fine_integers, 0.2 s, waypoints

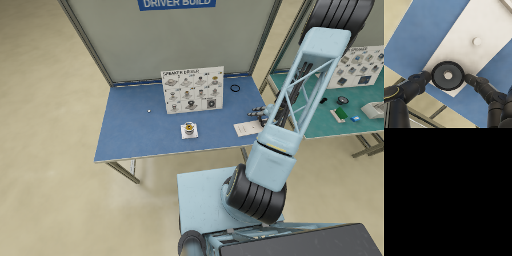R 518 -394 34, 0 0 -100, 79 61 0, 64, tips 0 -45 176, 30 124 157, 0 42 178, -30 124 158. Base. Camera 8 194 916, 52 -7 -85, -13 -99 0
51796,-39405,3362,13805,28207,-36,6389,0,-4493,17607,3034,12435,15737,0,4226,17785,-3034,12369,15768,0,0,0

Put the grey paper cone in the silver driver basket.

51826,-39401,3317,13806,28207,-38,4889,0,-4208,17526,3034,11926,16145,0,3853,17704,-3034,11712,16322,78,1,-9
